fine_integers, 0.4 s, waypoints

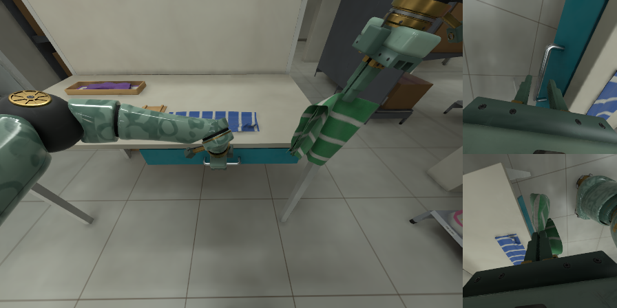R 567 -257 1036, 7 17 -98, -100 -1 -7, 3. L 619 39 758, 39 0 -92, 92 1 39, 32. Base. Head 0 46. Camera 234 0 1191, 70 0 -72, 0 -100 0
56674,-25745,103632,-21177,20803,1109,334,61853,3910,75780,19905,20141,4038,3204,0,0,0,-7,7971

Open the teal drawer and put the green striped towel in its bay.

56653,-25768,103559,-21129,20763,1207,0,63410,3876,72267,20013,20214,4047,2704,-8,5,1,-6,7969
